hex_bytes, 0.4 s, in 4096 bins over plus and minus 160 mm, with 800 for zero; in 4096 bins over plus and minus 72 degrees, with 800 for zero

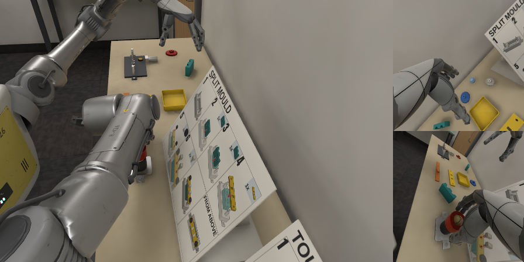R -143 547 538, 2 100 0, 32 -1 95, 65, tips 12 10 134, 26 91 136, 7 92 136, -11 45 67. L -38 380 851, 0 100 0, -100 0 8, 104, tips 9 10 133, 25 -112 135, 7 -113 135, -11 -113 131. Camera 625, 3 66 75, 100 -4 0

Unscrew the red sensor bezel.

7F97F67F380F8119505D98008008008008008008008008008007EF815800800800800800800000800800800800800800800800800800800800
